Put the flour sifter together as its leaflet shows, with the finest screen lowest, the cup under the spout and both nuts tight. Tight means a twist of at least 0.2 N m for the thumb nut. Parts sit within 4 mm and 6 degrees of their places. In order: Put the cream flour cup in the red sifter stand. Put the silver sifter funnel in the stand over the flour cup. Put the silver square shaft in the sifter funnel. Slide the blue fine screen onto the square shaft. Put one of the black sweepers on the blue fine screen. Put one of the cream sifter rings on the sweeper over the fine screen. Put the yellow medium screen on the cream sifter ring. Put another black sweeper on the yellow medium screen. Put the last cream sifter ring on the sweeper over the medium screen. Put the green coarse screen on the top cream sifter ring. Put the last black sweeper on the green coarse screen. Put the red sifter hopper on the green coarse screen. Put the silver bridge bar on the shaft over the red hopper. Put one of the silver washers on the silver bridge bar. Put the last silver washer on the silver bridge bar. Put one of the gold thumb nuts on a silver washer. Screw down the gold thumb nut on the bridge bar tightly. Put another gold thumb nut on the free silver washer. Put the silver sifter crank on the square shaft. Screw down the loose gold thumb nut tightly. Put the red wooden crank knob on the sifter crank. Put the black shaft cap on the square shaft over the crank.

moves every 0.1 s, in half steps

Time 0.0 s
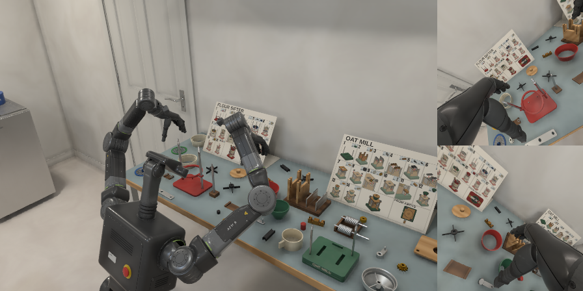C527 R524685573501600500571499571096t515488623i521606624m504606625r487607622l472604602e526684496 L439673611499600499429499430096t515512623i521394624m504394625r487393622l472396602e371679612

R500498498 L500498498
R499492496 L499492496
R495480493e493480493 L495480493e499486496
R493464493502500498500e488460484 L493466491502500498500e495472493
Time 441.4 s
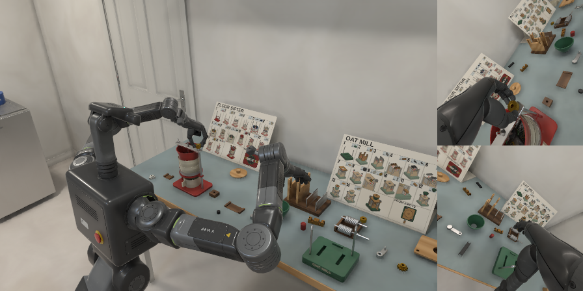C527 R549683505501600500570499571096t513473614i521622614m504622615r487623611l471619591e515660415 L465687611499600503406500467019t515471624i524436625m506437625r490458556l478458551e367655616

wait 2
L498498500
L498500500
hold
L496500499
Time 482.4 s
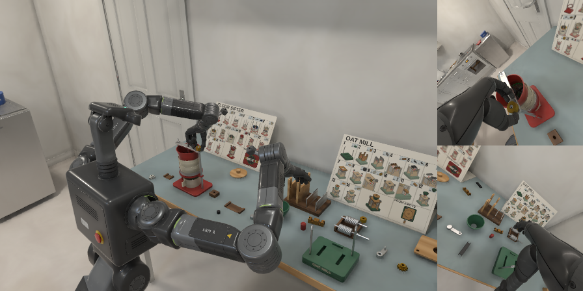C527 R549683505501600500570499571096t513473614i521622614m504622615r487623611l471619591e515660415 L466690612498600499576501435033t515477624i524429625m506429626r490459566l479461559e409626590

L496498497500448500500
L496498499500466500500
L496500499500484500500
hold
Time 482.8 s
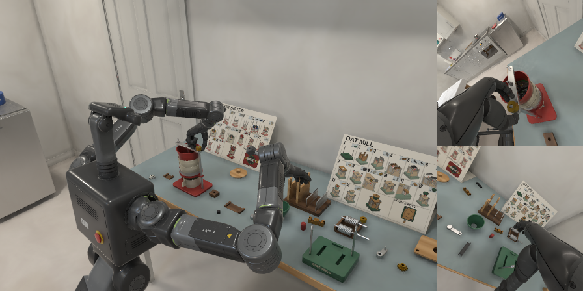C527 R549683505501600500570499571096t513473614i521622614m504622615r487623611l471619591e515660415 L466690611498600498588501452033t515477624i524429625m506429626r490459566l479461559e413630589

L498498500
hold
Lt500499500i500502500m500502500
Lt500495500i500505500m500506500
hold
Lt500496500i500505500m500506500
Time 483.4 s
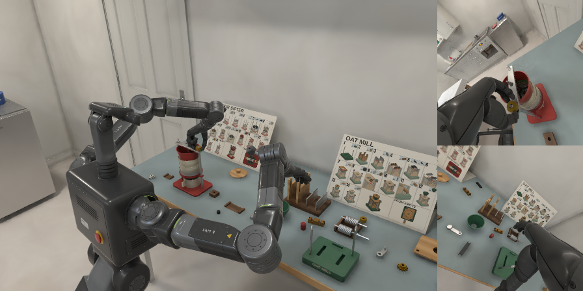C527 R549683505501600500570499571096t513473614i521622614m504622615r487623611l471619591e515660415 L466690611498600498588501452025t515474624i524433625m506434626r490459566l479461559e413630589

Lt500499500i500505500m500506500
Lt500501500i500505500m500503500
Li500505500m500500499
L498498500500508500500t500497500i500501500m500503499
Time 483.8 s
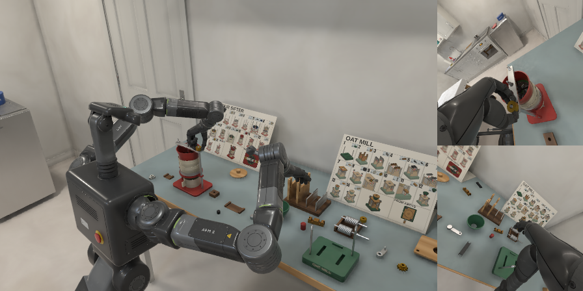C527 R549683505501600500570499571096t513473614i521622614m504622615r487623611l471619591e515660415 L466690611498600498588501452023t515474625i524437626m506436626r490459566l479461559e413630589

L498498500500520500500t501492498i499502499m500505498r500500499l500500499
L498498500498534500500t501490498i499503499m500506498r500500497l500500497e482480501
L496498499498544500500l501500497
L496498499500558500500i499505498m500506498r500500497
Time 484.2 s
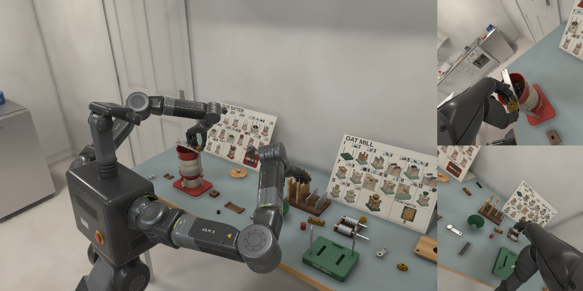C527 R549683505501600500570499571096t513473614i521622614m504622615r487623611l471619591e515660415 L466690611497600498575501434021t516472624i524437626m507437626r490459564l479461557e410627590

L496498501500570498500t499491498r500500497l501499497
L496498501500576498500
L496498499500578500500i500504499r500500497e440478521
L496498499500580500500t499489497r500499497l500500498
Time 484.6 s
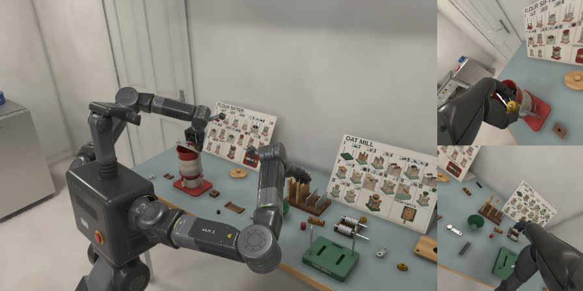C527 R549683505501600500570499571096t513473614i521622614m504622615r487623611l471619591e515660415 L466690611497600500531501405020t516473624i524438625m507437626r490459561l479460554e399623594

L496498499500580500500t499488497i500505499m499506498l500500498
L496498501500578500500t499487497r500499497e431502529
L496498501500578500500t498488497l500499499
L494498501500576500500m500507498r500499498l500499499
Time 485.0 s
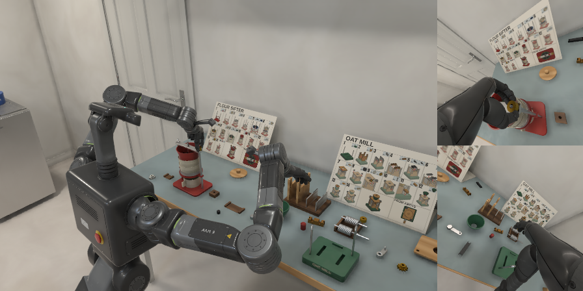C527 R549683505501600500570499571096t513473614i521622614m504622615r487623611l471619591e515661415 L466690611497600502474501403020t516472624i524438625m506437626r490458558l479460552e384623600

L494498501498576498500e430522533
L493500503498578500500
L493500503498578500500i498506498r500499499l500499499
L495500503498578500500
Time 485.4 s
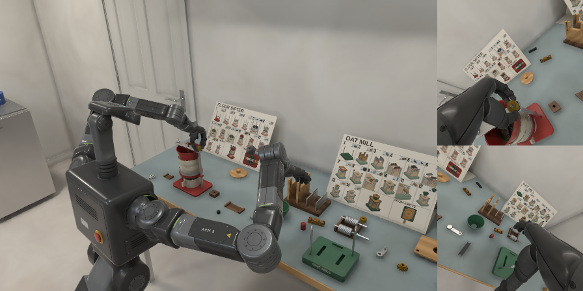C527 R549683505501600500570499571096t513473614i521622614m504622615r487623611l471619591e515660415 L466690611498600503426500432020t516472624i524437625m506437626r490458557l479459551e371629606

L495500503498578500500e454542523
L493500503498578500500
L493500503498578498500
L495500505498578500500
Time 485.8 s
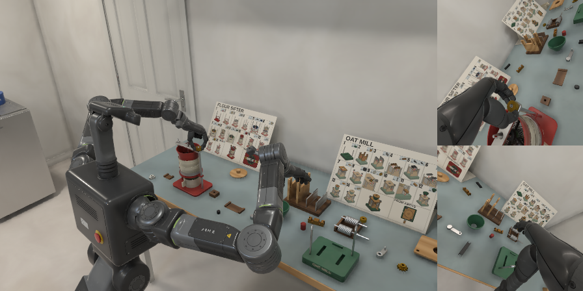C527 R549683505501600500570499571096t513473614i521622614m504622615r487623611l471619591e515660415 L466690611500600503402500482020t516472624i524437625m506437626r490457556l478458551e363638611

L495500505498578500500
L495500505498578500500
L495500505498578500500e533536509
L495500503498570500500t497489497
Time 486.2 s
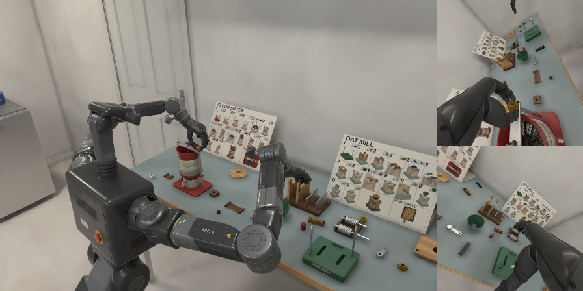C527 R549683505501600501570499571096t513473614i521622614m504622615r487623611l471619591e515660415 L466690612502600503407500538020t516472624i524437625m506437626r490457556l478458551e367648614

L497498504498558500500
L497500504498546502500
L497500504500534502500
L497500504500518500500
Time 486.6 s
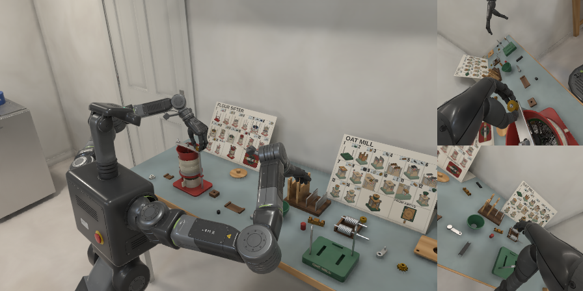C527 R549683505501600500570499571096t513473614i521622614m504622615r487623611l471619591e515661415 L466690612503600502426500567020t515472624i524437625m506437626r490457556l478458551e374651614

hold
L495500503498500502500
hold
hold
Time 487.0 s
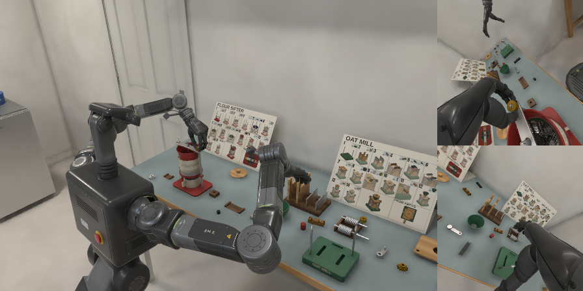C527 R549683505501600500570499571096t513473614i521622614m504622615r487623611l471619591e515661415 L466690612503600502428501569020t515472624i524437625m506437626r490457556l478458551e374652614

Lt499493498i500504499m500505498
Lt500499500i500501500m500501500
Lt500501500i500499500m500499500
L497500504t500502500i499498500m500498500
Lt500502500i499498500m500498500
Lt500503500i500498500m500498500
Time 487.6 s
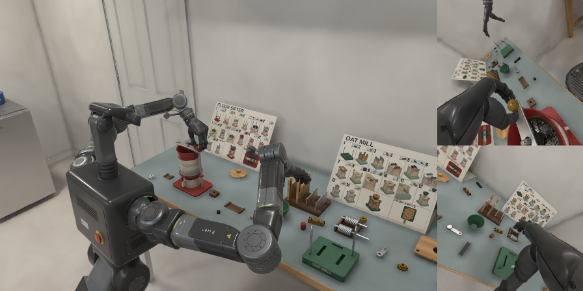C527 R549683505501600500570499571096t513473614i521622614m504622615r487623611l471619591e515661415 L466691612502600502428501569025t515474624i524434626m506434627r490457556l478458551e375652614

Lt500505500i500495500m500493499r500501502l500501502
Li500494499m500494499r500503504l500501503
Lt500505500i500496500m500496499r500502506l501502506
Li500499500r500501503l500501504
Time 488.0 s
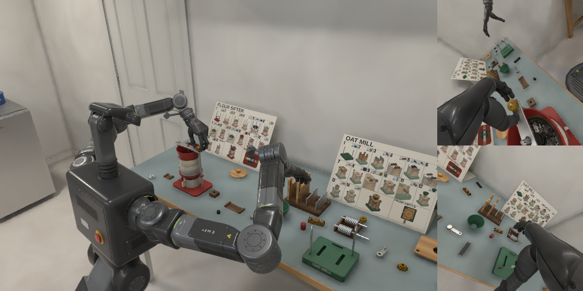C527 R549683505501600500570499571096t513473614i521622614m504622615r487623611l471619591e515661415 L466691612502600501428500569035t515479624i524428625m506428626r490460561l479460555e375652614

L496498499500496500500m500501500r500500502
L496498499500482500500r500500502l500500502
L496498499500466500500e470486499
Re498494500 L498498500500448498500t500499500r500500502
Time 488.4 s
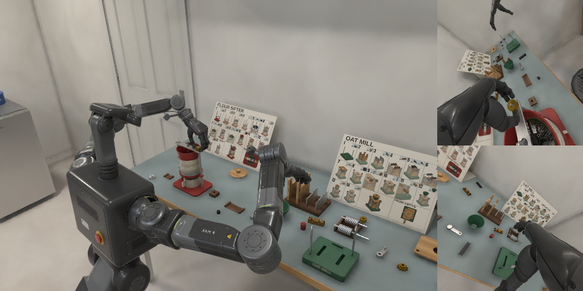C527 R549683505501600500570499571096t513473614i521622614m504622615r487623611l471619591e515661415 L466691612501600502417500556036t515480624i524429626m506429626r490460563l478460557e372650614

L498496500500432498500t500498500r500500502l500500502
L496496499500422498500r500500502
L496500499500416500500t500498500r500500502e468448485
L498498500500414500500l501501501
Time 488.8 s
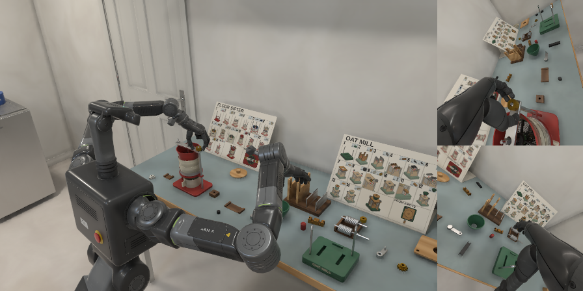C527 R549682505501600500570499571096t513473614i521622614m504622615r487623611l471619591e515660415 L465691612500600503400500503034t515478624i524429626m506429626r490460566l478460559e363642612

L498496498500416500500
L498500498500414500500e517438470
L500496498500410498500e535444471
L500496500500408498500
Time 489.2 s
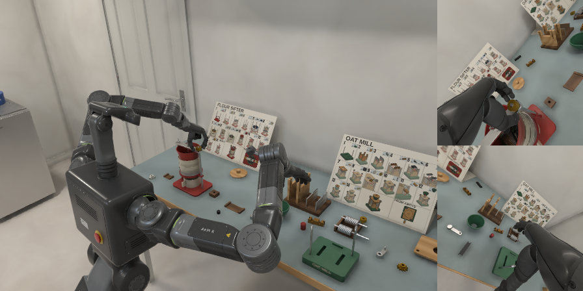C527 R549683505501600500570499571096t513473614i521622614m504622615r487623611l471619591e515660415 L465691612499600502417500444033t515477624i524429626m506429626r490460566l479461560e366630607

L500496500500402500500
L498498500500396502500e586456457
L498498500502392500500
L500498500502392500500e599474451
